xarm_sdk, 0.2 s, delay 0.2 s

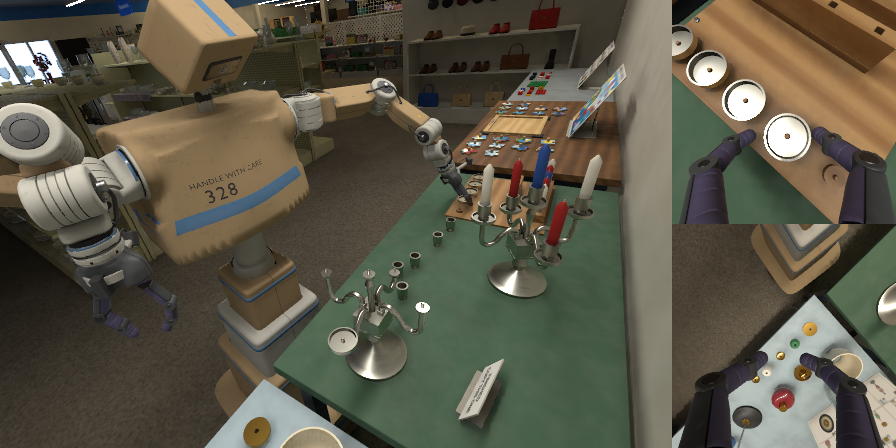R 288 -324 262, 0 0 -100, 62 78 0, 36, tips 0 -27 146, 0 26 146. L 328 730 21, 32 40 -86, 78 -62 0, 65, tips 0 41 146, 0 -41 147. Base. Camera 782 -338 637, -63 57 -53, 72 69 -12
right.set_servo_cartesian([287.8, -323.9, 262.2, 179.7, 0.1, 141.4])
right.set_gripper_position(244)
right.move_thumb(0.0, -26.9, 145.7)
right.move_index(0.0, 26.0, 146.2)
left.set_servo_cartesian([328.2, 730.3, 20.8, 179.8, -30.4, 51.7])
left.set_gripper_position(441)
left.move_thumb(0.0, 41.3, 145.7)
left.move_index(0.0, -40.6, 146.6)
base.move(0.0, 0.0, 0.0)

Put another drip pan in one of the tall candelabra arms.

right.set_servo_cartesian([287.7, -323.8, 262.2, 179.7, 0.1, 141.4])
right.move_index(0.0, 26.5, 146.1)
left.set_servo_cartesian([328.7, 729.5, 19.1, 179.9, -30.3, 51.7])
left.set_gripper_position(438)
left.move_thumb(0.0, 41.1, 145.7)
